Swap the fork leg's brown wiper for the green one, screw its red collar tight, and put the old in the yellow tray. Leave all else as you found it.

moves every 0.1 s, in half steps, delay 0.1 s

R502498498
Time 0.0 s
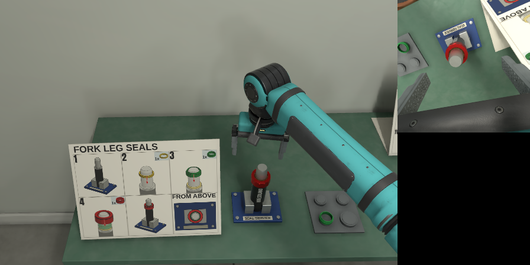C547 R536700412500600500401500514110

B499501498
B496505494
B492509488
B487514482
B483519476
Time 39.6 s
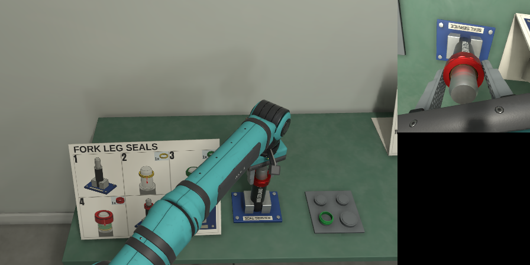C547 R541729413500600500415500447055

R499488497500352500500
R500488497500352500500
R500488497500354500500
R499488498500358500500
R500486498500382500500
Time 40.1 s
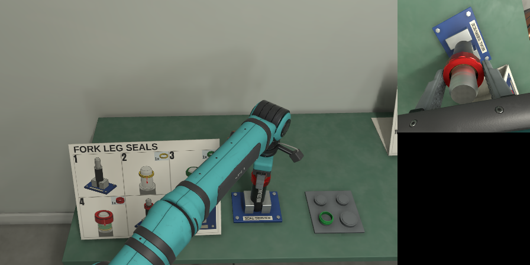C547 R541729413500600500497500400055

R498484498500408500500
R498490498500430500500
R499488498500444500500
R499490497500462500500
hold
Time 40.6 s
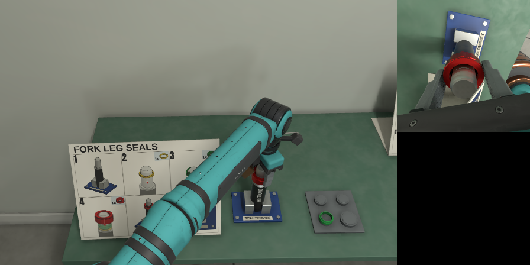C547 R541726413500600501546501411055

hold
hold
hold
hold
R498476499
R497452498
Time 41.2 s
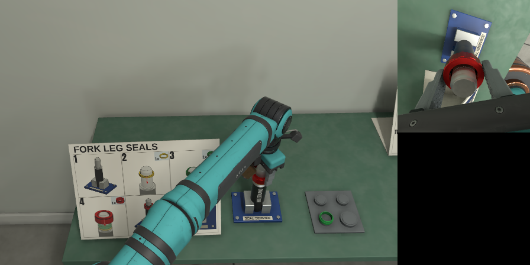C547 R541726413500600500549500413055

R497422498
R498404499500502500500
R508398507500510500500
R520402518500522500500
R533432532500538500500
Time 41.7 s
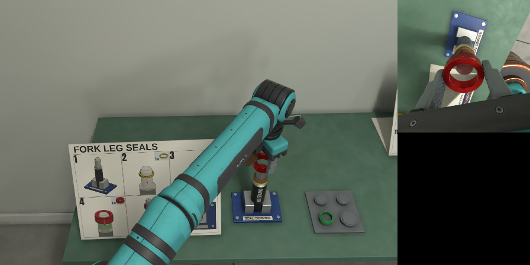C547 R542710414500600500545500411055

R545468543500554500500
R557518554500570500500
R567560562500582500500
R572592564500588500500
R572610563500590500500
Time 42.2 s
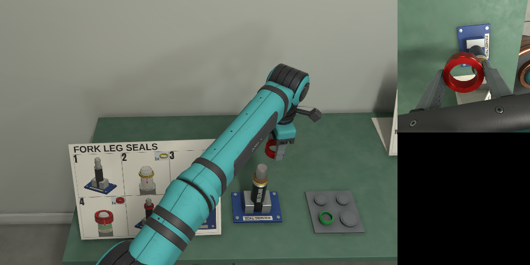C547 R553713425500600500502500400055

R571618560500588498500
R568622558502586498500
R564626556502584498500
R559628556502582499500
R550634549500572500500
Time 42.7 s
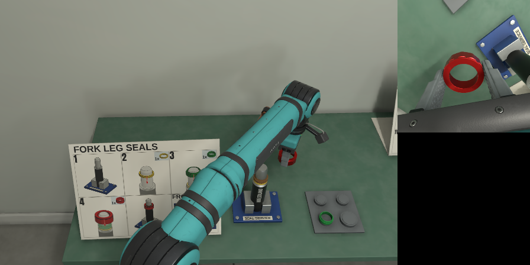C547 R566737436500600500447500415055

R540636541500558500500
R526628528502540499500
R513614518
R506590508
R500566503
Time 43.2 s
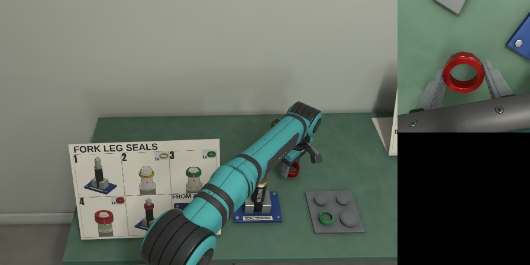C547 R572761442500600500426500433055

R500538500
hold
R499504499
hold
hold
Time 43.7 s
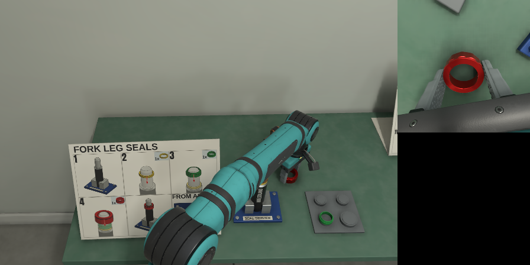C547 R572766443500600500426500433055

R499496499500500500515
hold
hold
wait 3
R499476499
R499452499500502500495
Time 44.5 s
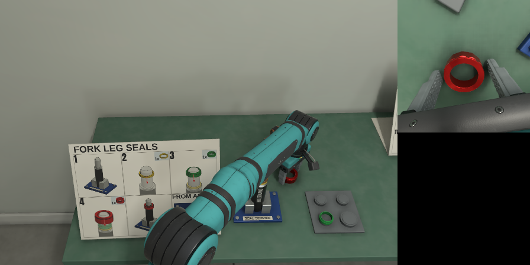C547 R572766443500600500426500433070

R491418492503510503500
R481392483506520505500
R468374466512538508500
R459364455518554510500
R450364447523568513500
